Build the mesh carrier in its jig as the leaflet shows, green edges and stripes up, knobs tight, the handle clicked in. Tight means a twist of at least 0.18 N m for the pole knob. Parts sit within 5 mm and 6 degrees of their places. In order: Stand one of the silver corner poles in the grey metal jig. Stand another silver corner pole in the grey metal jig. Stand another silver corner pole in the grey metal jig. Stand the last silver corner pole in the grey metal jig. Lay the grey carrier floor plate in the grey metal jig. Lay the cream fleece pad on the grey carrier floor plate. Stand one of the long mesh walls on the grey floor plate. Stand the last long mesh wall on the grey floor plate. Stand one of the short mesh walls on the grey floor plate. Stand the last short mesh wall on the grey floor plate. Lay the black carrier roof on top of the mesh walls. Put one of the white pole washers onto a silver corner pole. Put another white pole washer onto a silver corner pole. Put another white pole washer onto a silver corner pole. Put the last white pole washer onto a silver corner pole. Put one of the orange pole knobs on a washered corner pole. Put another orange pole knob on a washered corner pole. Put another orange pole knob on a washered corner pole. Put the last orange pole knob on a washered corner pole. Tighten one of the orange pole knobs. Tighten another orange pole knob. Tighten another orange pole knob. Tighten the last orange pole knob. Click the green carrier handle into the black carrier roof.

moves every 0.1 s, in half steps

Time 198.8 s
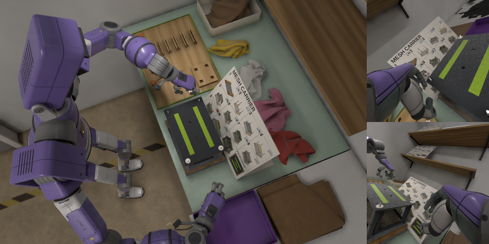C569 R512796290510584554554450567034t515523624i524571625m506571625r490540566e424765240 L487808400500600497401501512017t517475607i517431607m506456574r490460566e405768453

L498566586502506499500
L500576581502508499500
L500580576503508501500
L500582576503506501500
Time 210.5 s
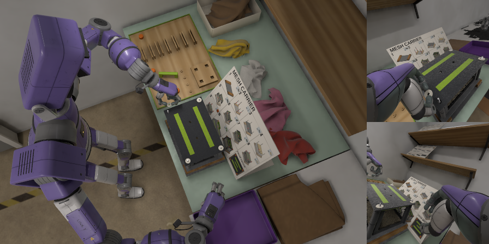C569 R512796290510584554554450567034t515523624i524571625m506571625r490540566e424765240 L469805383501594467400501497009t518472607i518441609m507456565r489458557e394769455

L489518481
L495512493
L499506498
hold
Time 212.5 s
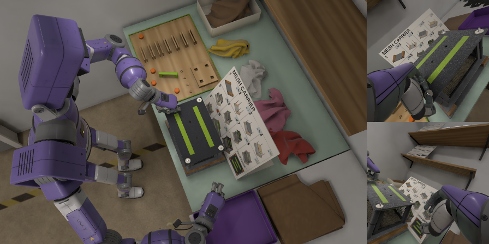C569 R512796290510584554555450567034t515523624i524571625m506571625r490540566e424765240 L468813380495600501400495497009t518472607i518441609m507456565r489458557e407779442

hold
L500500500t499498498i501504498
L500498500t500499499i500501499
Lt500501500i500499500
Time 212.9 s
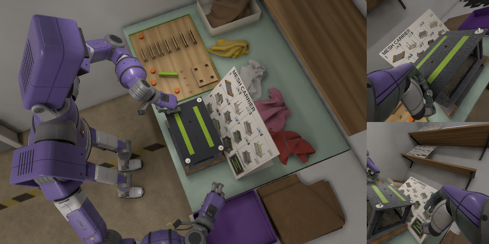C569 R512796290510584554555450567034t515523624i524571625m506571625r490540566e424765240 L468813380495600501400495497009t518471607i519441609m507456565r489458557e407779442

Lt500502500i500499500
L500494500t500503500i500498500
L500486500t500503500i500496500
L502472504t499506500i499490499m500501505r500501504
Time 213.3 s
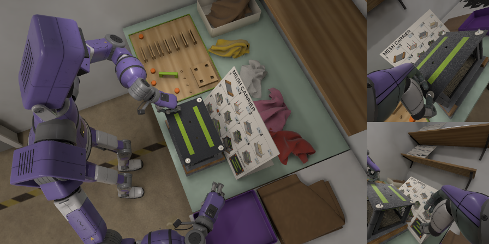C569 R512796290510584554555450567034t515523624i524571625m506571625r490540566e424765240 L468811380495600501400495497012t518474607i518438609m507456565r489458557e408779442

L505458507t499503500m500501507r500501505
L510458513t499500499i499494499m500501507r500501505
L513468516i499499500m500500505r501501505
L510482513t500498500
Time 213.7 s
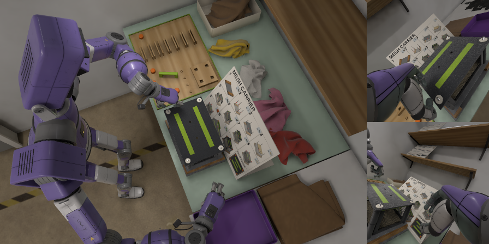C569 R512796290510584554554450567034t515523624i524571625m506571625r490540566e424765240 L470803382495600501400495497018t517476606i517430608m507457572r490459563e411776444

L504494505r500501503
hold
Lm500500501r500500501
hold
Lt500502504i500496506m499500505
Lt501512513i501485515m498495523
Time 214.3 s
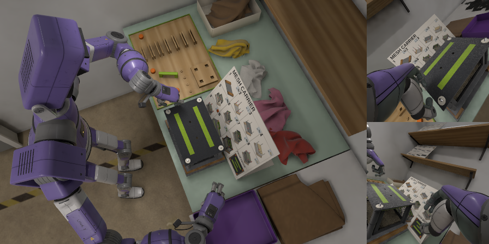C569 R512796290510584554554450567034t515523624i524571625m506571625r490540566e424765240 L470803383495600501400495497018t517476607i517430609m506457575r490460566e411776444

Lt500525517i502472516m498472544
Lt499531512i506473510m501448544
Lt500525504i502482502m502447528
Lt498514499i503493499m501461508
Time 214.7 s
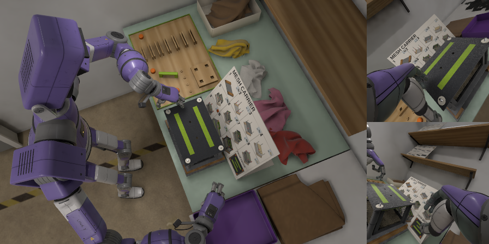C569 R512796290510584554554450567034t515523624i524571625m506571625r490540566e424765240 L470803383495600501400495497087t517506624i521398625m506412625r490460566e411776444

Li503496499m500481500
hold
Lm500497500
L501500502t500494501i500505501m500502500
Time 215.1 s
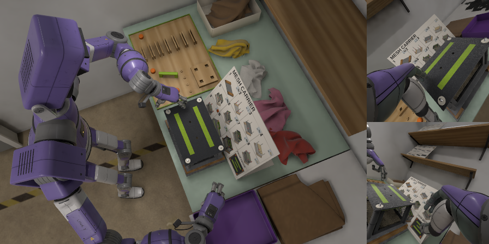C569 R512796290510584554555450567034t515523624i524571625m506571625r490540566e424765240 L470803383495600501400495497096t515512623i524394624m506394625r490460566e411776444

L501496517t500488501i500511501m500508500
L502490540t500484501i500515501m500512500
L504494564499500498500t499487500i500512500m500512500
L504508581t499487500i500512500m500512500e448448562
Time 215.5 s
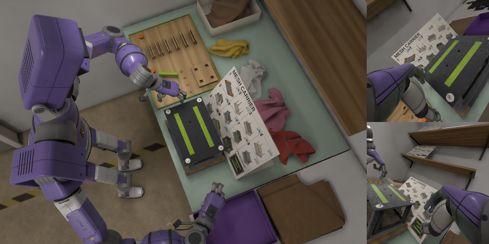C569 R512796290510584554554450567034t515523624i524571625m506571625r490540566e424765240 L471801391495600501400495497075t515497624i524409625m506405625r490460566e407771450

L507532582499500498500t500486500i500512500m500512500
L509558572500500496500t500485500i500512500m500512500
L507574562i500512500m500512500
L507578556t500497500i500505500m500512500
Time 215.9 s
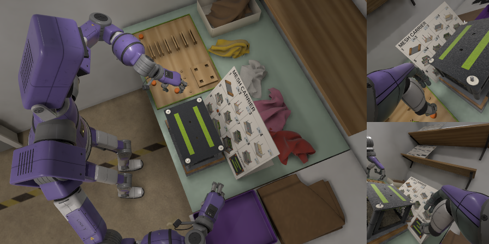C569 R512796290510584554555450567034t515523624i524571625m506571625r490540566e424765240 L472812407497600501400497498044t515481624i524423625m506420625r490460566e395763459

L506580554498500496500t500499500i500504500m500505500
L503580553t500503500i500501500
L501580554t501492499i499506499m500502499r500500499
L502574549500500496500t500501500i500501500m500501500r499500500
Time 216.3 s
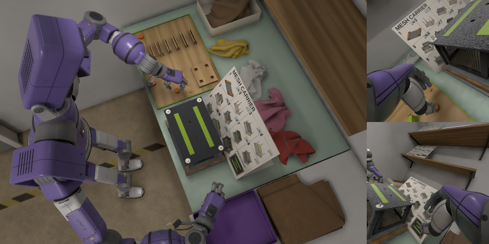C569 R512796290510584554554450567034t515523624i524571625m506571625r490540566e424765240 L473830419498600500400498498039t515480624i524428625m506425625r490460566e389763460

L500562539t500494499i500503499m500503499r499500500
L499546522t500502501i500498501m500501501r500500501
L499526509
hold
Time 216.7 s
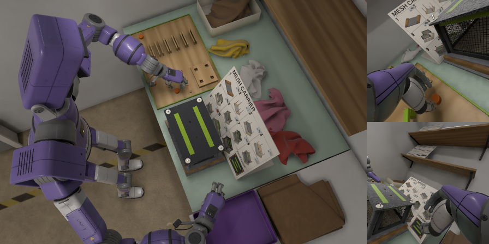C569 R512796290510584554555450567034t515523624i524571625m506571625r490540566e424765240 L473840424500600500400500498035t515478624i523428626m506428625r490460566e388765459

hold
hold
L502516499
L501534497
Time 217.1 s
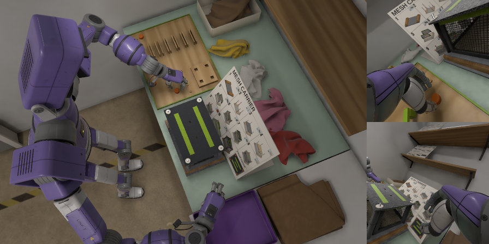C569 R512796290510584554554450567034t515523624i524571625m506571625r490540566e424765240 L474841424500600500400500498036t515479625i523428626m506428626r490460566e388766458

L499538498
L500530500t500496500i500504500m500504500
L500520500t500493500i500507500m500506500e505506496
hold
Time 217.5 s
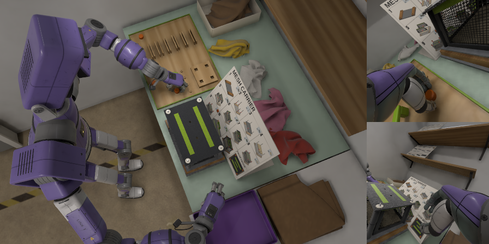C569 R512796290510584554555450567034t515523624i524571625m506571625r490540566e424765240 L474848424500600500400500498033t515477625i523429626m506430626r490460566e388770456

Lt500494500i500507500m500506500
L500500500t500494500i500507500m500506500
Li500507499m500506499
Lt500497499i500503499m500501499
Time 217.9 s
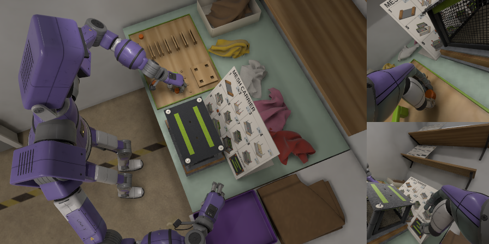C569 R512796290510584554554450567034t515523624i524571625m506571625r490540566e424765240 L474848424500600500400500498020t515472625i524437626m506437626r490460566e388770456

Lt500491497i499504498m500503498r500500499
L500496500t501485496i499506498m500505498r500500497
L501474497t501483495i499509498m500507498
L502450495i499509497r500500497
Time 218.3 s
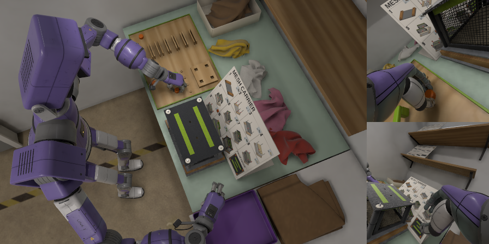C569 R512796290510584554555450567034t515523624i524571625m506571625r490540566e424765240 L474846424500600500400500498019t515470625i524437626m506437625r490460564e388769457

L509430485m500507497r500500497
L517422473
L525416461t502485496r500500497
L528412455
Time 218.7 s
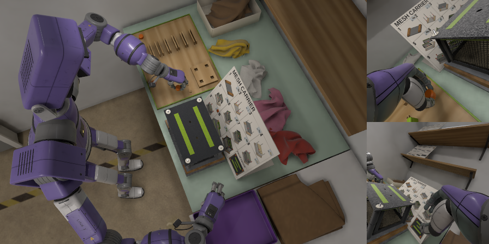C569 R512796290510584554554450567034t515523624i524571625m506571625r490540566e424765240 L477830419500600500400500497018t515470625i524438625m507437625r490460561e391765459

L530408448r500499497
L528410444
L531412445e559506481
L533416444t502484495i498508498r500499498
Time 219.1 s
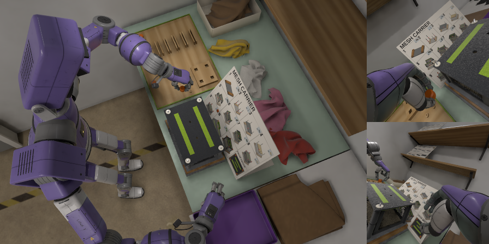C569 R512796290510584554554450567034t515523624i524571625m506571625r490540566e424765240 L483810407501600500400501498018t515470625i524438625m507437625r490459558e402766456

L538430436
L545444424
L549470416r500499499
L553492410
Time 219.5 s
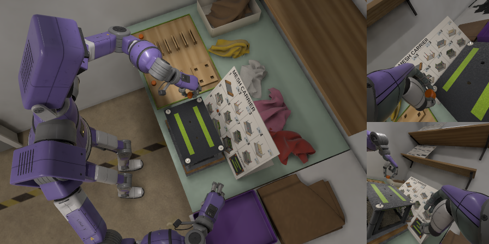C569 R512796290510584554555450567034t515523624i524571625m506571625r490540566e424765240 L493798391500600500400500498018t516470625i524437626m507437625r490458556e419770444

L555500406
L555502406
L550504409e559500420
L548506405e555494420
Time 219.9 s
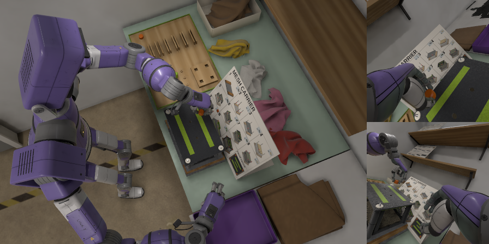C569 R512796290510584554555450567034t515523624i524571625m506571625r490540566e424765240 L504798370499600500400500498018t516470624i524437626m507437625r490457556e434773425

L550504404
L551502406
L552502408
L550504409
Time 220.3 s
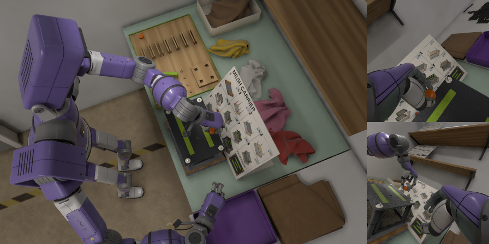C569 R512796290510584554555450567034t515523624i524571625m506571625r490540566e424765240 L516799350500600501400500498018t516470624i524437626m507437625r490457556e445770405

L544508425
L533512446
L520518470
L510520487
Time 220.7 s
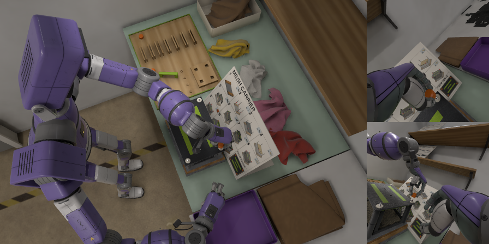C569 R512796290510584554555450567034t515523624i524571625m506571625r490540566e424765240 L523801337500600501400500498018t516470624i524437626m507437625r490457556e449766392

L503514497
hold
L500502500
hold
hold
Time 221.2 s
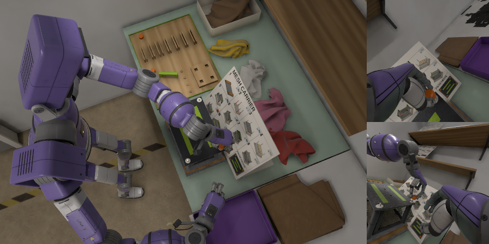C569 R512796290510584554554450567034t515523624i524571625m506571625r490540566e424765240 L523803336500600500400500498018t516470624i524437626m507437625r490457556e448766391

L501506502
L502510504
L502510504
L500506500
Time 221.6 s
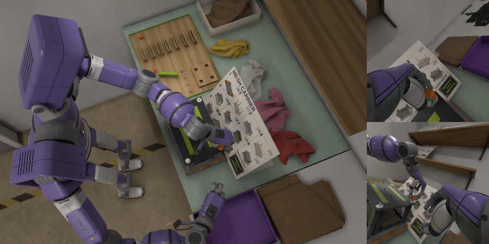C569 R512796290510584554555450567034t515523624i524571625m506571625r490540566e424765240 L524805337500600500400500498018t516470624i524437626m507437625r490457556e448767391

L500506500
L500506500
L500508500t500485496i499510497
L502510499
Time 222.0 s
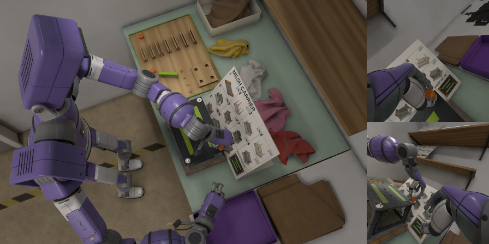C569 R512796290510584554554450567034t515523624i524571625m506571625r490540566e424765240 L524806337500600500400500498018t516470625i524437626m507437625r490457556e447767391

L502510499
L500508500
hold
hold
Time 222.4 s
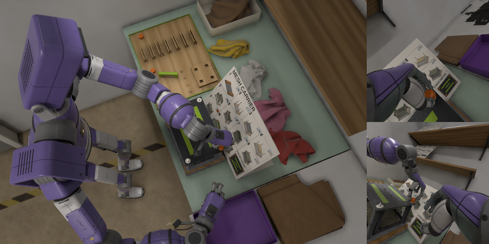C569 R512796290510584554555450567034t515523624i524571625m506571625r490540566e424765240 L524807337500600500400500498018t515470625i525438626m507437625r490457556e447768391

hold
hold
Le491514489
Le482524477
Lt502484495i498508497e477526471
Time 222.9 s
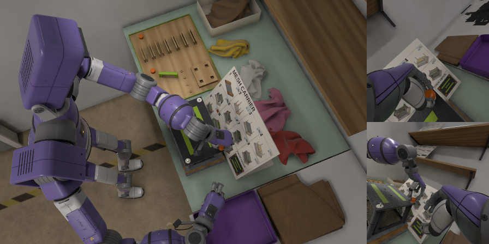C569 R512796290510584554554450567034t515523624i524571625m506571625r490540566e424765240 L524807337500600500400500498018t515470625i525438626m507437625r490457556e445770388

Le480520474
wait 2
L501502502t502486496i498508498m499505498
Lt501494498i499503499m500503499
Lt500501500i500499500m501500500
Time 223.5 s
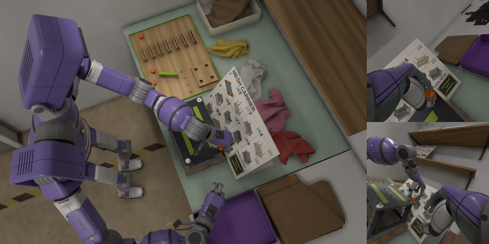C569 R512796290510584554555450567034t515523624i524571625m506571625r490540566e424765240 L524807337500600500400500498018t515470624i524438625m506437625r490457556e443772385

L498500501m501499500e505496507
L498494501t500501500i500498500m500498500e507494510
L500486500t500501500i500498500m500497500e509490511
L499468503t500503500i500496500m500496500e517480519
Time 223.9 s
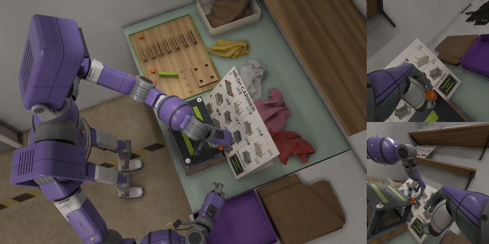C569 R512796290510584554555450567034t515523624i524571625m506571625r490540566e424765240 L524806337500600500400500498023t515473625i524435625m507435625r490457556e444771387

L494454511t500508500i500492500m500492500r500502504
L478464540500498500500t500506500m500494500r500503506
L461484571r500503507
L448494592501496502500i499499500r500501506
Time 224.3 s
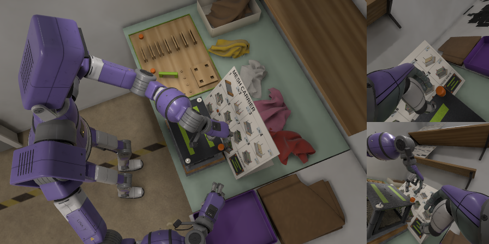C569 R512796290510584554555450567034t515523624i524571625m506571625r490540566e424765240 L519799345501600500400501497037t515479625i524428625m507428625r490460561e444772396

L444494598501496502500
L445496594501496502500r500499503
L445500594501496502500t500499500
L445500594501496502500
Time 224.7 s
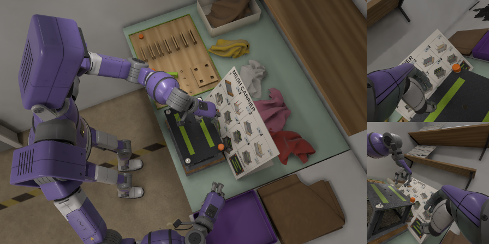C569 R512796290510584554554450567034t515523624i524571625m506571625r490540566e424765240 L507798365501600500400501494037t515479625i523428625m507428625r490460566e434779414

L445500595501496502500
L445498595498496501500e442502584
L444498598500496500500e435494587
L445502595501496502500
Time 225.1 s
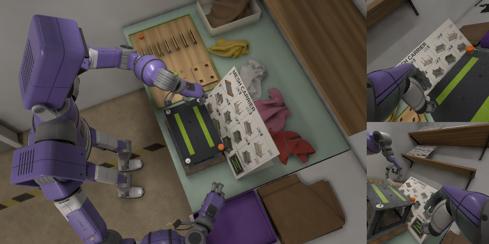C569 R512796290510584554554450567034t515523624i524571625m506571625r490540566e424765240 L495797386501600500400501491036t515478625i523428625m507428625r490459566e420780432

L444506596501494502500
L445514594501494502500
L447522590501494502500
L449528588500492500500
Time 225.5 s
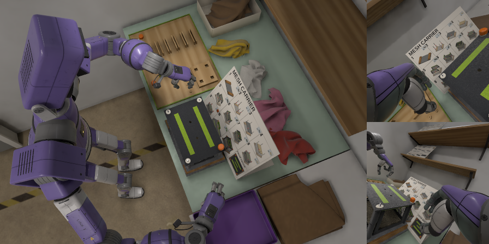C569 R512796290510584554554450567034t515523624i524571625m506571625r490540566e424765240 L483800407500600500401500487036t515478625i523428625m507428625r490459566e402775448

L449532588500492500500
L449534589501492502500
L449534589501492502500
L447534588500492500500
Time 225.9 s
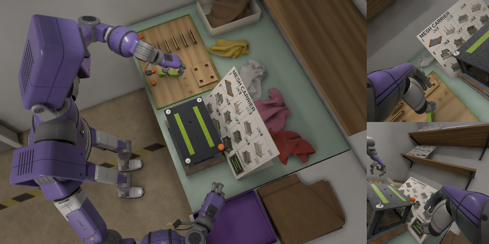C569 R512796290510584554554450567034t515523624i524571625m506571625r490540566e424765240 L472807426500600500402500480036t515478625i523428625m507428625r490459566e382765460

L446532587500492500500
L444532587500490500500
L443534590500490500500
L445534589501492502500
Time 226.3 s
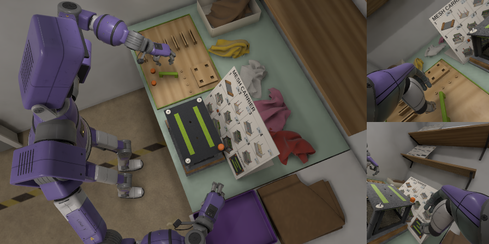C569 R512796290510584554554450567034t515523624i524571625m506571625r490540566e424765240 L460814445501600500403501474036t515478625i523428625m507428625r490459566e366751464

L444534592501492502500
L445534594503492501500
L445536595503492501500
L450534591500492500500
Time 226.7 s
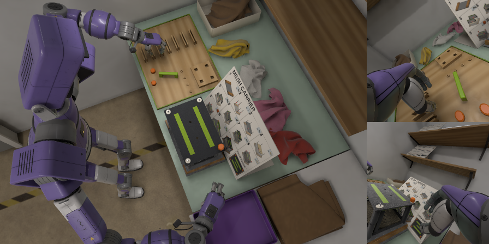C569 R512796290510584554554450567034t515523624i524571625m506571625r490540566e424765240 L448822466500600500405500469036t515478625i523428625m507428625r490459566e354749461

L449534588500492500500
L447534590501490502500e488476503
L449532588501490502500e499472509
L449534589500492500500
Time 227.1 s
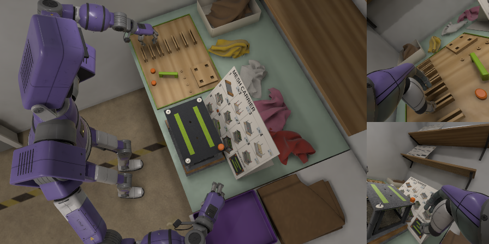C569 R512796290510584554554450567034t515523624i524571625m506571625r490540566e424765240 L437829485500600500407500463036t515478625i523428625m507428625r490459566e351744462

L449534589500492500500e516482513
L447532590503492501500e510508502
L450530585502492499500e501530491
L463530562500494500500
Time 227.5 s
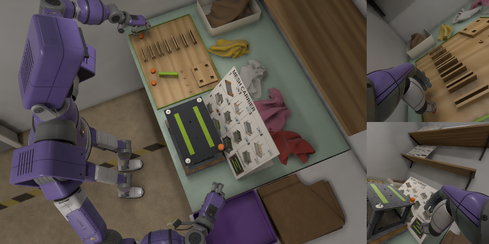C569 R512796290510584554554450567034t515523624i524571625m506571625r490540566e424765240 L426836505500600500410500457036t515478625i523428625m507428625r490459566e353744462

L478530536
L490518517
hold
L500500500
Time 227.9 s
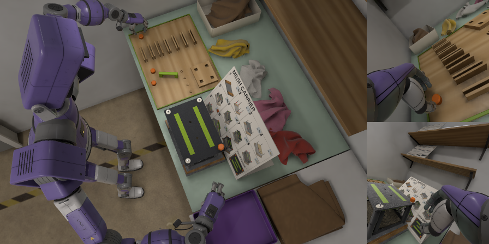C569 R512796290510584554555450567034t515523624i524571625m506571625r490540566e424765240 L423840509500600500410500456036t515478625i523428625m507428625r490459566e354750461

hold
L500504500
L499520498502498499500
L499538498
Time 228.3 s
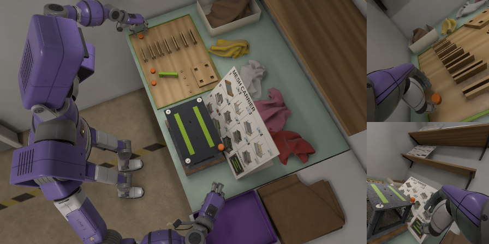C569 R512796290510584554555450567034t515523624i524571625m506571625r490540566e424765240 L423842509500600500410500456036t515478625i523428625m507428625r490459566e355751460

L501540497
L501534497t500497500i500503500m499503500
L499522498t500494500i500505500m499505500
Li500505500
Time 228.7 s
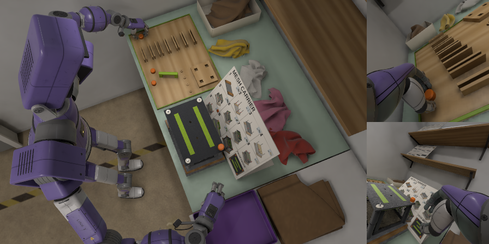C569 R512796290510584554555450567034t515523624i524571625m506571625r490540566e424765240 L423849509500600501410500455031t515476625i523430626m506430625r490459566e357758458

Lt500495500i500505500m500505500
Lt500495500i500505500m500505500
Lt500495500i500505500m500505500
Lt500500499i500501500m500505500
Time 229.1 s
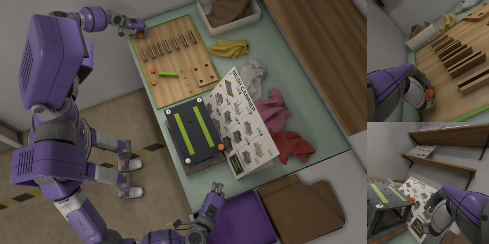C569 R512796290510584554554450567034t515523624i524571625m506571625r490540566e424765240 L423849509500600501410501455021t515471625i524435626m506435625r490459566e357758458

Lt500498499i500502499m500501499
L500498500t501492498i500504499m500502499r500500499
L500474500t501486496i499506498m500503498r500500497
L500448500t501488497
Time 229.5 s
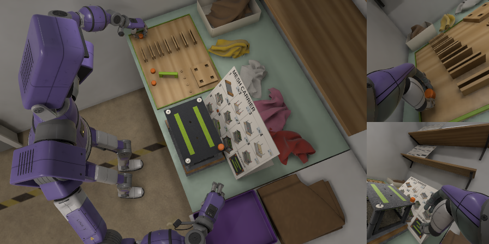C569 R512796290510584554555450567034t515523624i524571625m506571625r490540566e424765240 L423847509500600501411501455019t515470624i524436626m506436625r490459565e356756459

L505436491t501489497i499506498m500505498r500500497e484430522
L511438476497502499500t501488497i499507498m500506498r500500497e485426520
L522448440497506499500t501487497i499508498e473456503
L529462411498508501500t501486496m500507497r500500497e460496483
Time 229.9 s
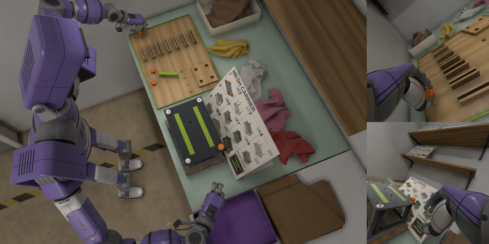C569 R512796290510584554555450567034t515523624i524571625m506571625r490540566e424765240 L425834502500600500409500458018t515470624i524436625m506437625r490459561e351743462

L533466405500508500500r500499497e460520474
L537468404500508500500e469528474
L540466400500508500500t502486496r500499497e476530475
L539470398500508500500e489532481
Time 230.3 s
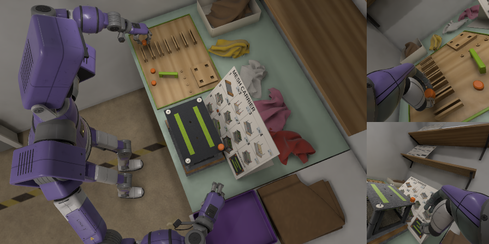C569 R512796290510584554555450567034t515523624i524571625m506571625r490540566e424765240 L433827481500600501407501463018t515470624i524436625m506437625r490458558e344748456

L538470401500508500500e500524489
L537470404498508501500m500506498r500499499e506524493
L539468403497508499500e514522498
L534470402500510500500
